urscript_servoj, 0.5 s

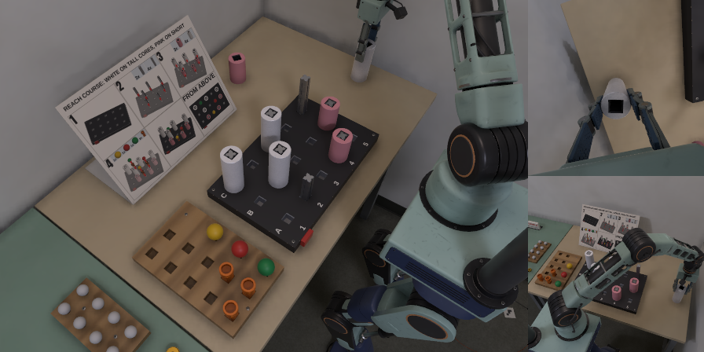R joints 45 51 -2 76 1 53 -48, 445 -436 110, 0 -1 -100, -1 100 -1, 50. Torso joints 400. Camera 84 574 929, 33 -46 -82, -80 -59 0
servoj([0.7881, 0.8927, -0.0294, 1.3264, 0.0198, 0.9207, -0.8324])
rq_move(162)
set_torso([0.400])

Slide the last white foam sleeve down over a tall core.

servoj([0.7742, 0.7762, -0.0253, 1.3229, 0.0137, 1.0459, -0.8348])
rq_move(179)
